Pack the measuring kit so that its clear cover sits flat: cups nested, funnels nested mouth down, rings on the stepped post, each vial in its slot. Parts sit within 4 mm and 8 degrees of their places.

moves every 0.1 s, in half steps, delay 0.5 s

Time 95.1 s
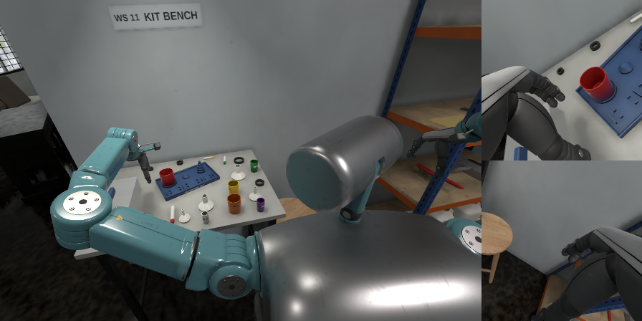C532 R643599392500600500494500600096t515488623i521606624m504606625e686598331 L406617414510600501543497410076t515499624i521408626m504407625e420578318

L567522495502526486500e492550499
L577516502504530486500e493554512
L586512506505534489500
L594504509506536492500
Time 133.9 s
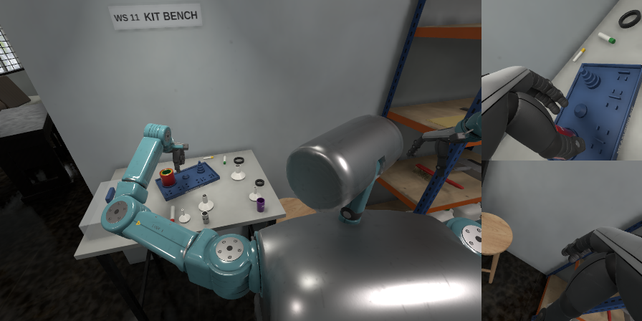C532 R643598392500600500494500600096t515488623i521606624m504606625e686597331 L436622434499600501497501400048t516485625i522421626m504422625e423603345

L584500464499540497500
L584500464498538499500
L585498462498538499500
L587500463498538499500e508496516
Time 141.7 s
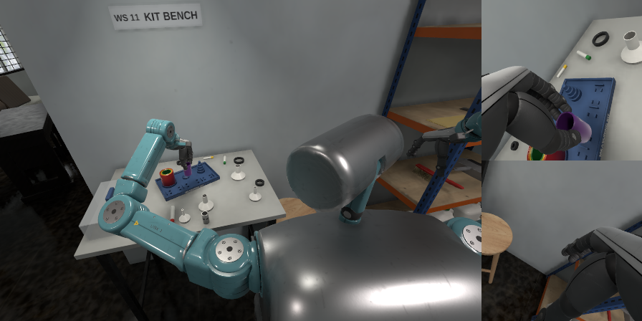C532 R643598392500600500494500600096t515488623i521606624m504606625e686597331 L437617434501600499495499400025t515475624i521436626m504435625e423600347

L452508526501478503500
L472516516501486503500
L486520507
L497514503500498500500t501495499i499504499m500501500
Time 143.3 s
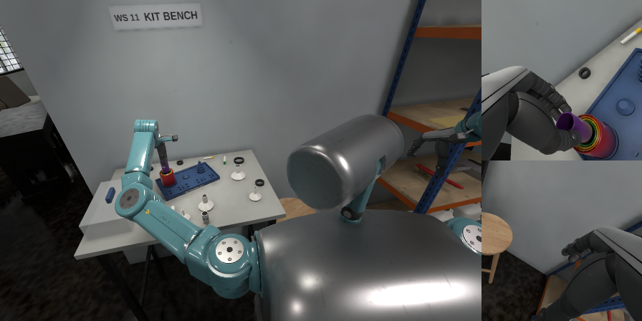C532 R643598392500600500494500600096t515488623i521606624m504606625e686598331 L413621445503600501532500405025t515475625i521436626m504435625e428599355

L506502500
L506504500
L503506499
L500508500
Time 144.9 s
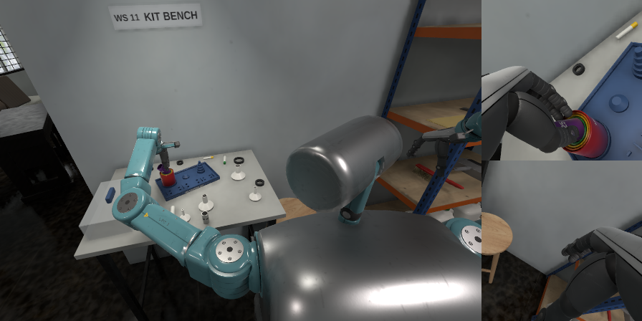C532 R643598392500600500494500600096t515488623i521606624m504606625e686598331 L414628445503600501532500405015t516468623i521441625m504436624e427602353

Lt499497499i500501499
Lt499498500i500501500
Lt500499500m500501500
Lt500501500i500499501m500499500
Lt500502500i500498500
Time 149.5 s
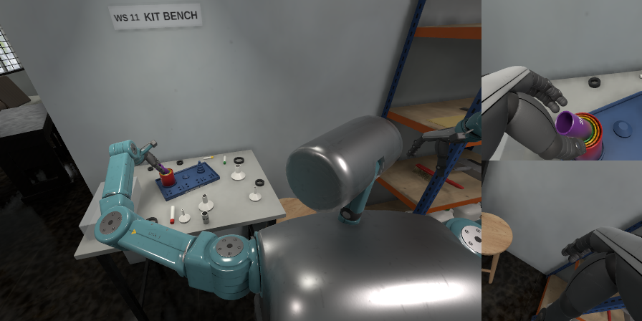C532 R643598392500600500494500600096t515488623i521606624m504606625e686598331 L407625441541587529557500418054t515488625i521419625m504419626e421606341

Lt500495500i500505500m500506500
Lt500496500i500505500m500506500
Lt500496500i500505500m500506500
Lt500495500i500506500m500506500
Lt500495500i500506500m500506500
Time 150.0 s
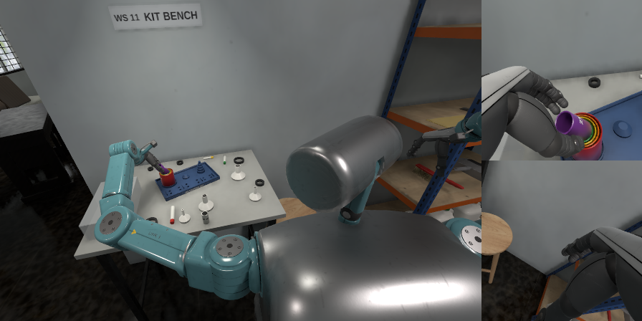C532 R643598392500600500494500600096t515488623i521606624m504606625e686598331 L407625441541587529557500418043t515482625i521424626m504423626e421606341

Lt500494500i500506500m500506500
Lt500499500i500506500m500503500
Lt500496499i500502499
Lt500491498i500503499m500502499
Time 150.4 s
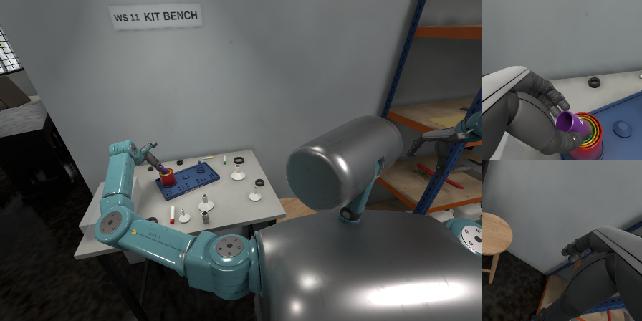C532 R643598392500600500494500600096t515488623i521606624m504606625e686598331 L407625441541587529557500418031t515477625i521430626m504431626e421606341

Lt501487496i500505498m500503498
Lt501487497i500506498m500504498
Li500508498m501506498
hold
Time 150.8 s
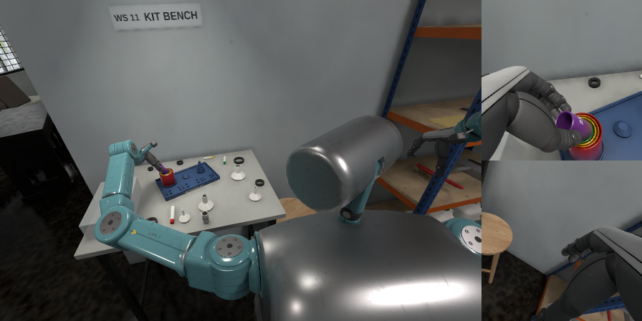C532 R643598392500600500494500600096t515488623i521606624m504606625e686598331 L407625441541587529557500418026t515476625i521435626m504434626e421606341

L500500500498500504500
L504498502494500508500i499507498
L506496502491500511500
L505494504490500513500
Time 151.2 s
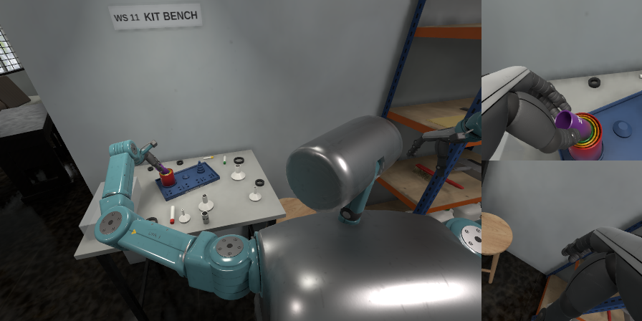C532 R643598392500600500494500600096t515488623i521606624m504606625e686598331 L407625441541587529557500418024t516473624i521434625m504434626e421606341

L507494505489500515500
L507494505489500517500t500491498i500504499m500504499
L508494506490500518500
L509496504489500517500
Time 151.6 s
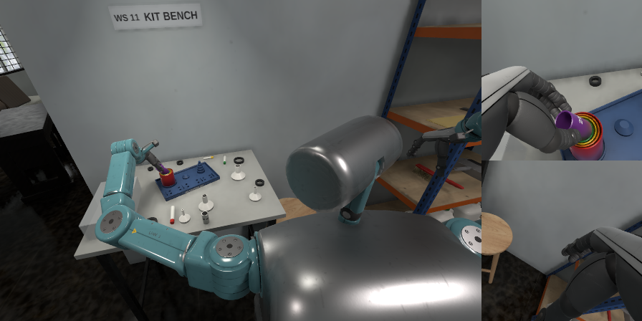C532 R643598392500600500494500600096t515488623i521606624m504606625e686598331 L407625441536590525557500418024t515474625i521435625m504434626e421606342

L507498503489500517500
L508498506489500515500e509486515
L508498506489500515500
L509496504489500517500
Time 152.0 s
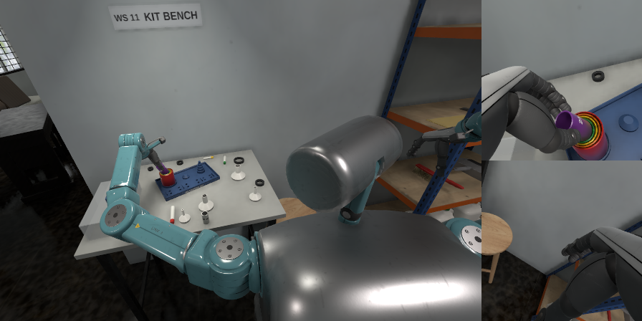C532 R643598392500600500494500600096t515488623i521606624m504606625e686598331 L408624442525595518557501418024t515474625i521435625m504434626e423604346

L508500506489500517500
L508500508491500516500
L507500505491500516500
L507500503490500513500
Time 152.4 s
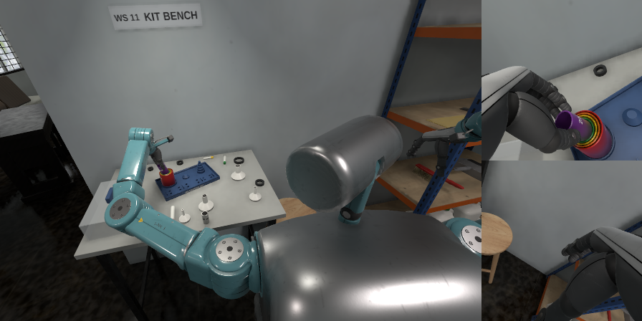C532 R643598392500600500494500600096t515488623i521606624m504606625e686598331 L410623443514598511557501418024t515474625i522435625m504434626e425601350

L505498504494500508500
hold
L500500500499500502500
hold
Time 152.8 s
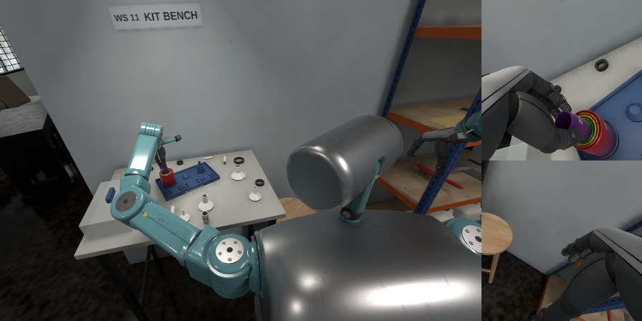C532 R643598392500600500494500600096t515488623i521606624m504606625e686598331 L411623444502600503557501418024t515474625i522435625m504434626e427600353

hold
hold
L500504500
L502510501t501491498m500505498
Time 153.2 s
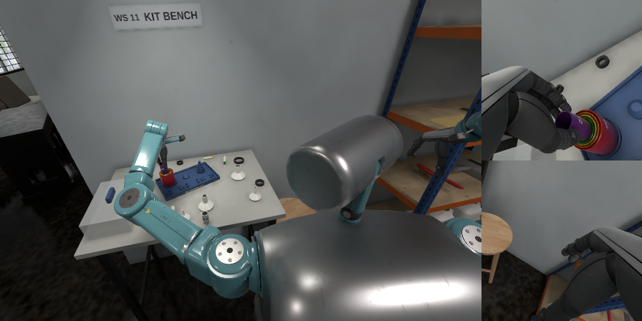C532 R643598392500600500494500600096t515488623i521606624m504606625e686598331 L411623444498600500557501418024t515474625i522435625m504434626e428600355

L501512503
L499512502
L499512502
L500514500499500502500
L500514500
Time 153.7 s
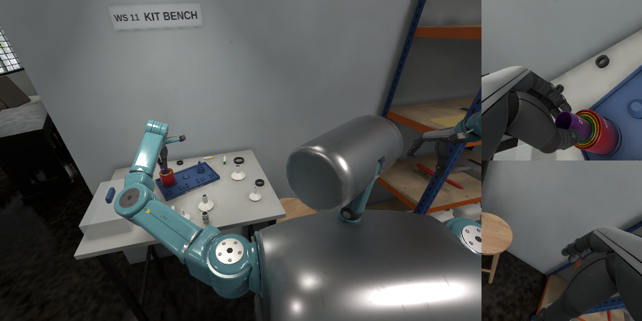C532 R643598392500600500494500600096t515488623i521606624m504606625e686598331 L411624444498600500557501418024t515474625i522435625m504434626e428600355

L500512500
L501510503
L503508503
L505506504
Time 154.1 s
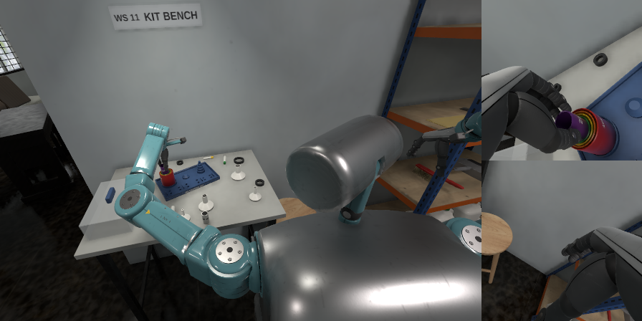C532 R643598392500600500494500600096t515488623i521606624m504606625e686598331 L412626444498600500557502418024t516474625i522435625m504434626e428601355

hold
L504502502
L504502502
hold
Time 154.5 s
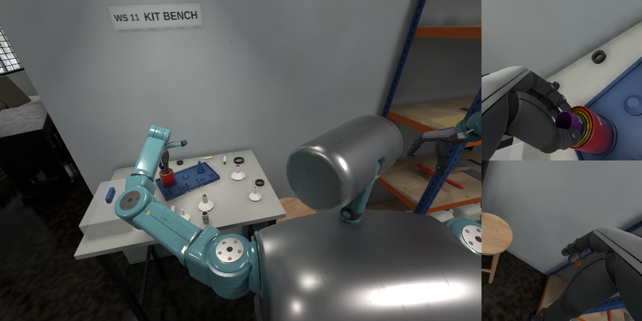C532 R643598392500600500494500600096t515488623i521606624m504606625e686598331 L412629445497600500557502418024t516474625i522435625m504434626e428602355

hold
hold
Lt500495499i499502499m500502499
Lt501500500i500501500m500501500
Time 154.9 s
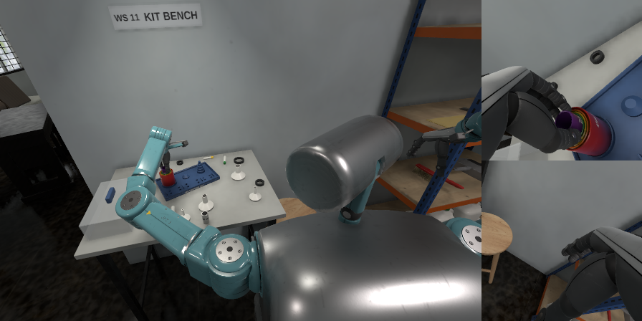C532 R643598392500600500494500600096t515488623i521606624m504606625e686598331 L412630445497600500557502418024t516474625i522435625m504434626e428602355

Lt500501500i500499500m500499500
Lt500501500i500498500m500498500
Lt500502500i500497500m500497500
Lt500503500i500497500m500497500
Lt499507500i500493500m500492500
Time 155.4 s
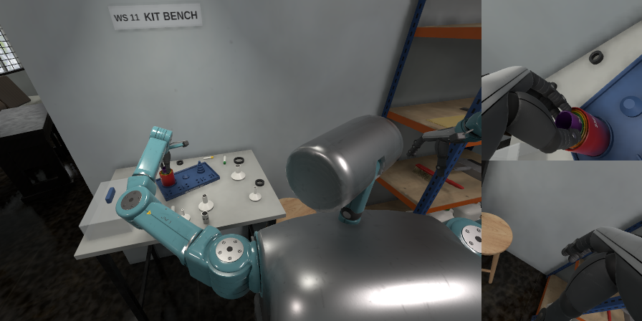C532 R643598392500600500494500600096t515488623i521606624m504606625e686598331 L413630445497600500557502418025t516474625i521434625m504434626e428602355

Lt499505500
hold
Li500498500
hold
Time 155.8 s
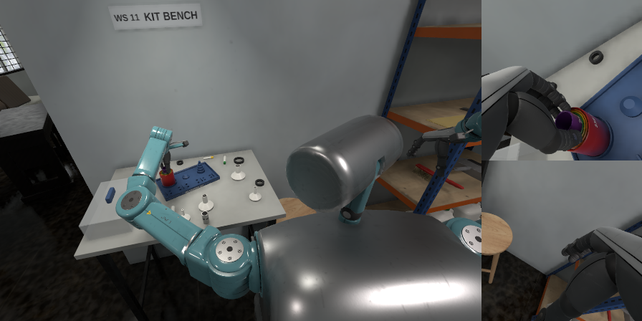C532 R643598392500600500494500600096t515488623i521606624m504606625e686598331 L413630445497600500557502418030t516476625i521432625m504431626e428602355

hold
hold
Lm500501500
hold
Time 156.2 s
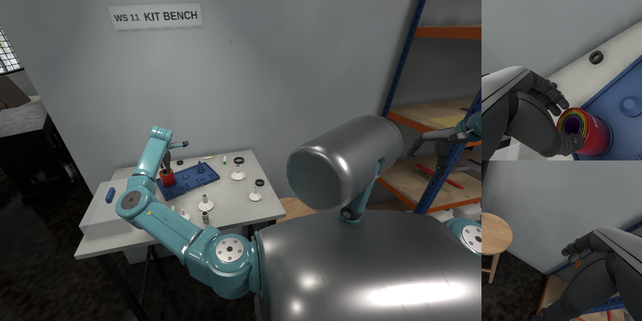C532 R643598392500600500494500600096t515488623i521606624m504606625e686598331 L413630445497600500557502418042t515482625i521425625m504425626e428602355

hold
L500490500
L501478498501502498500
L508464492502506496500
L513460484500512494500
L525472467500524496500
L536488454501532498500
L540498450500536500500
L541500452498536499500
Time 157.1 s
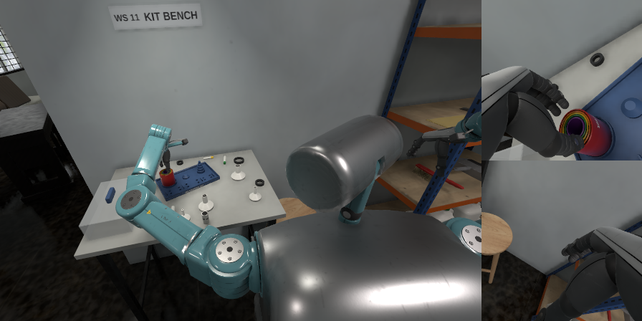C532 R643598392500600500494500600096t515488623i521606624m504606625e686598331 L413626445498600501555501417042t515482625i521425625m504425626e428601355

L543502453499536497500
L544500451499536497500
L543500449500538500500
L543502449500538500500
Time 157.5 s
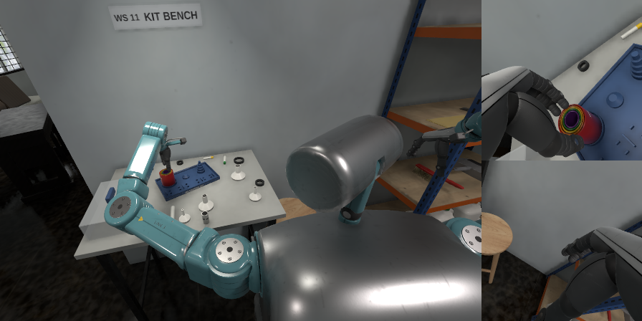C532 R643598392500600500494500600096t515488623i521606624m504606625e686598331 L420622436500600501536501407042t515482625i521425625m504425626e423601346

L545502449499536497500
L544502451499536497500
L541500452498538499500
L541500452498538499500
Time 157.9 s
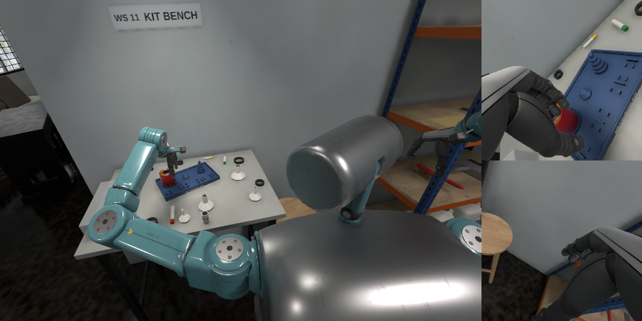C532 R643598392500600500494500600096t515488623i521606624m504606625e686598331 L429622426500600501510501401042t515482625i521425625m504425626e419602336

L544498451498536499500
L544498451498536499500
L542500450498536499500
L541502452499536497500
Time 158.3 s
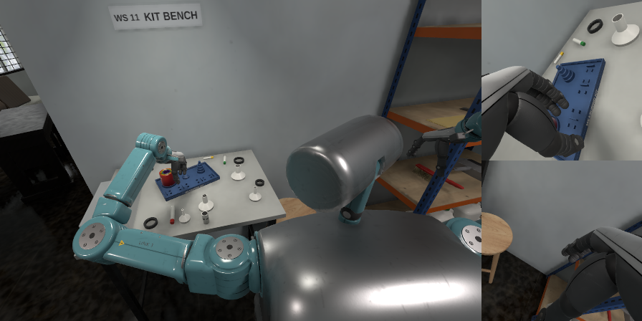C532 R643598392500600500494500600096t515488623i521606624m504606625e686598331 L439622415500600501483501401042t515482625i521425625m504425626e417602328

L541502452499536497500
L541500452500536500500
L542500450500538500500
L541504452498536499500
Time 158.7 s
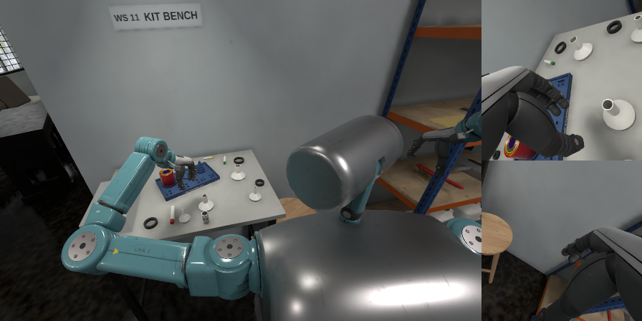C532 R643598392500600500494500600096t515488623i521606624m504606625e686598331 L448621405500600500458500409042t515482625i521425625m504425626e416602321

L534516460498530499500
L526528468498524499500
L517536481498514499500
L508538492
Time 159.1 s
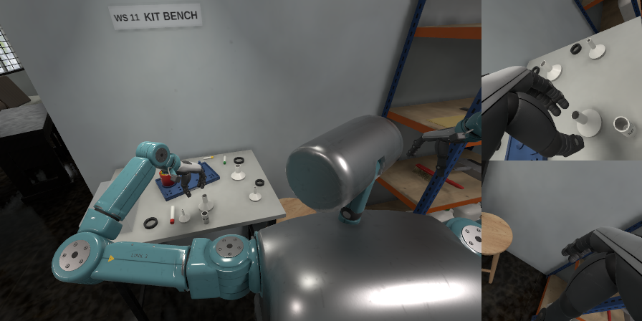C532 R643598392500600500494500600096t515488623i521606624m504606625e686598331 L457622394500600501435501424042t515482625i521425625m504425626e415601316

L501538498
L498536499501500498500
L498530499
L500522500
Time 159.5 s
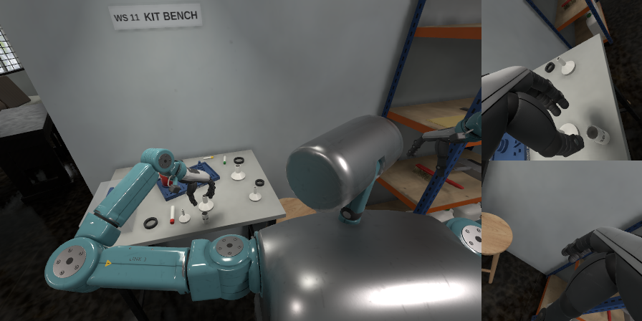C532 R643598392500600500494500600096t515488623i521606624m504606625e686598331 L463627387500600500422500437042t515482625i521425625m504425626e415601312

hold
L500502500
hold
L500500500
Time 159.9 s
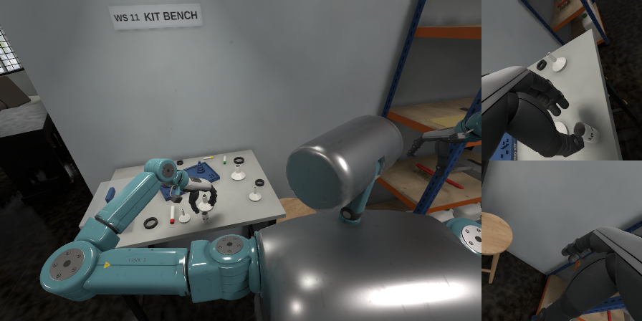C532 R643598392500600500494500600096t515488623i521606624m504606625e686598331 L463634387501600500422501437042t515482625i521425625m504425626e416601310

L500502500
L500508500
L500514500
L500520500
L498524499
L498522499
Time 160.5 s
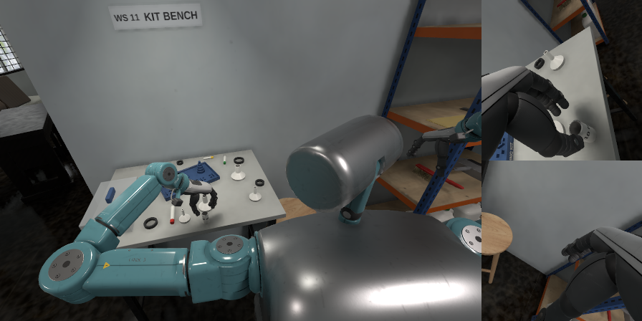C532 R643598392500600500494500600096t515488623i521606624m504606625e686598331 L463636387501600500422501437042t515482625i521425625m504425626e416600309

L500516500
hold
hold
hold
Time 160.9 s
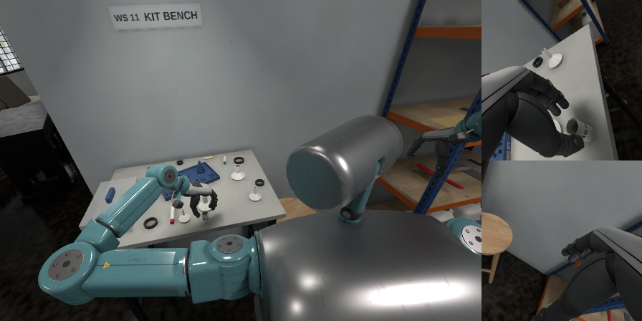C532 R643598392500600500494500600096t515488623i521606624m504606625e686598331 L463639387501600500422501437042t515482625i521425625m504425626e416600308

Lt500494500i500505500m500506500
hold
Lt500494500i500505500m500506500
Lt500495500i500505500m500506500
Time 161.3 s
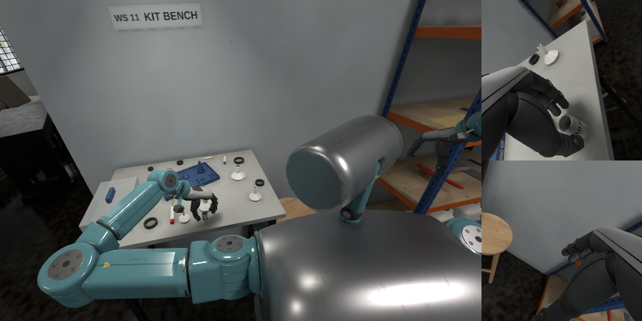C532 R643598392500600500494500600096t515488623i521606624m504606625e686598331 L463642387501600500422501437042t515482625i521425625m504425626e416600308

Lt500495500i500505500m500506500
Lt500495500i500505500m500506500
Lt500494500i500505500m500506500
Lt500495500i500505500m500506500
Lt500500499i500505500m500501499
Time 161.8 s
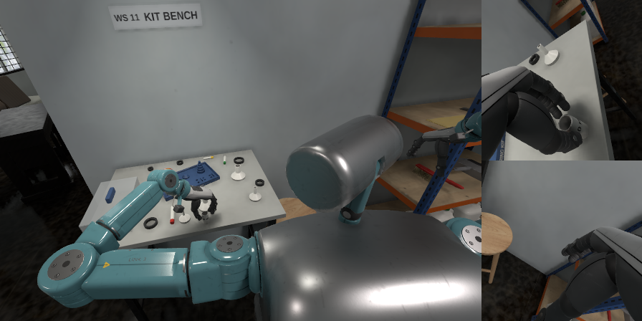C532 R643598392500600500494500600096t515488623i521606624m504606625e686598331 L463642387501600500422501437030t515476625i521430625m504432626e416600308

Lt500496499i500501500m501503499
Lt500491498i499502499m501504498
Lt501487497i499504498m500505498
Lt500490497m500504498
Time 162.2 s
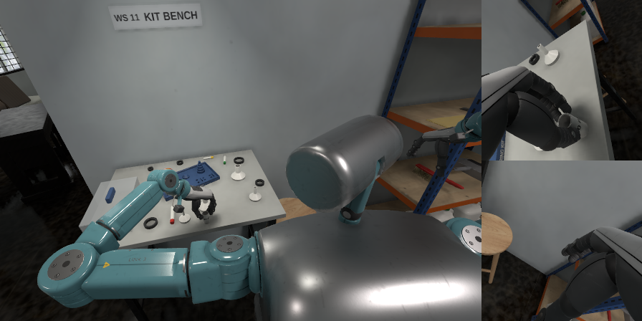C532 R643598392500600500494500600096t515488623i521606624m504606625e686598331 L463642387501600500422501437019t516471625i521436626m504438626e416600308

hold
Lt500491498m501505498
hold
hold
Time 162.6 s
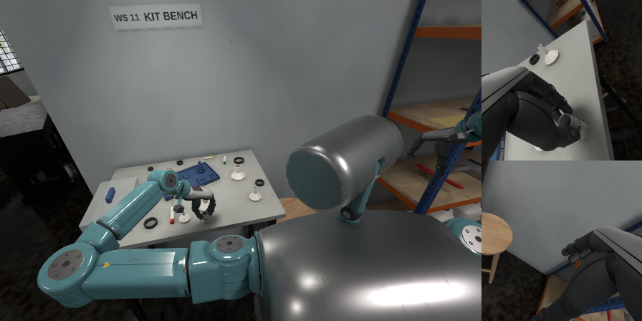C532 R643598392500600500494500600096t515488623i521606624m504606625e686598331 L463642387501600500422501437017t516470625i521437626m504439626e416600308

L500490500
L502478501
L500464500
L500454500
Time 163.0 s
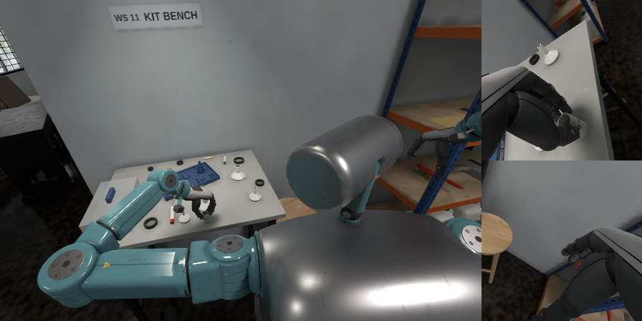C532 R643598392500600500494500600096t515488623i521606624m504606625e686598331 L463642387501600500422501437017t516470625i521438625m504439626e416600308

L498446499
L497442501
L496440505500498500500
L489442511500494500500
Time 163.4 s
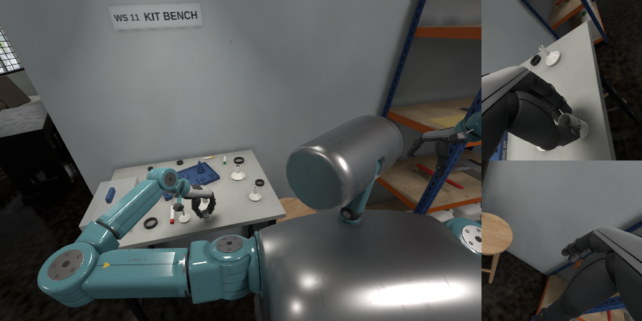C532 R643598392500600500494500600096t515488623i521606624m504606625e686598331 L463639387501600500422501437017t516470625i521438625m504439626e416600309

L473454528500482500500
L461468547500472500500
L452484558500466500500
L447494560500464500500
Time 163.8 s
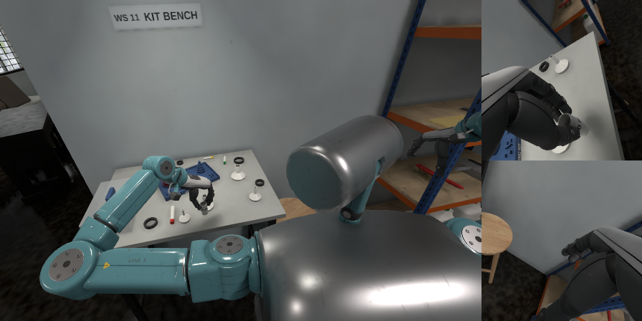C532 R643598392500600500494500600096t515488623i521606624m504606625e686598331 L462627387501600500422501437017t516470625i521438625m504439626e415600312

L446500562500462500500t500490497i500505499
L448504563500462500500t500488497
L449504561500462500500i500506498
L448502558502462501500m500506498
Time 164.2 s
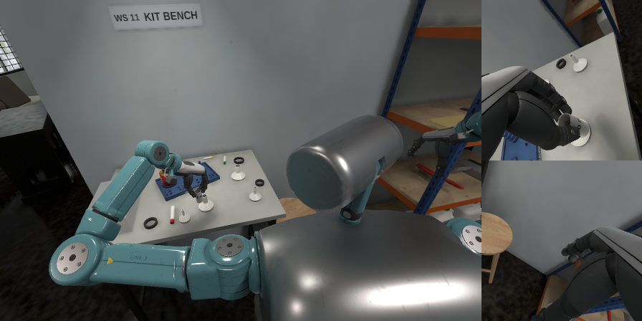C532 R643598392500600500494500600096t515488623i521606624m504606625e686598331 L456618394501600500432501426017t516470625i521438625m504439626e416601319

L445500559502462501500e507498531
L446500562502462501500
L448500563502462501500
L448502563502462501500
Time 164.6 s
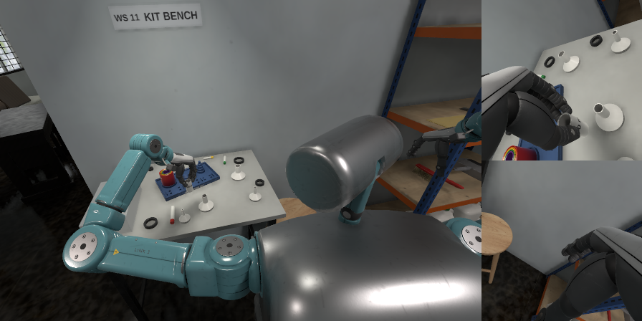C532 R643598392500600500494500600096t515488623i521606624m504606625e686598331 L445618408502600500455501411016t516470625i521438625m504438626e417603326

L445502564502462501500
L445502564502462501500
L446502562503462503500
L447500560503464503500
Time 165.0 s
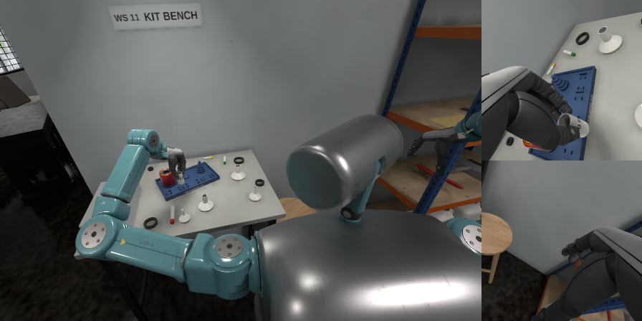C532 R643598391500600500494500600096t515488623i521606624m504606625e686597331 L433618420503600501482501402016t516470625i521438625m504439626e419603335

L453504552501468503500
L463510541502474501500
L478516526502484501500
L488518512501492503500
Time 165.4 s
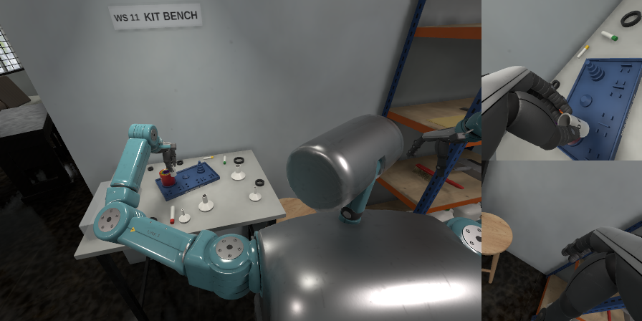C532 R643598392500600500494500600096t515488623i521606624m504606625e686597331 L422618434503600502510501400016t516470625i521438625m504439626e423602346

L496512505t499490497i500504499m500505498
Lt499491497i500503499
hold
Lt500491498
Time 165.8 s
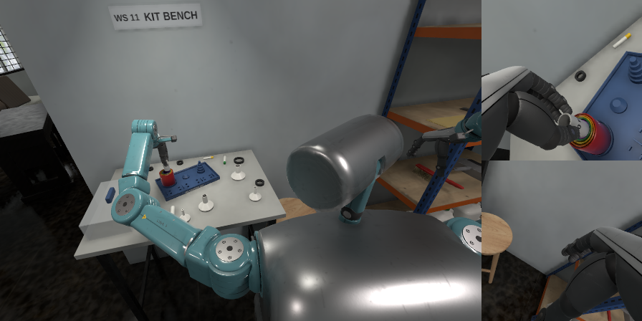C532 R643598392500600500494500600096t515488623i521606624m504606625e686597331 L413620444503600503531502405016t516470625i521438625m504439626e428601354

hold
L498502499499500502500
L498504499498500504500
L500506500498500506500
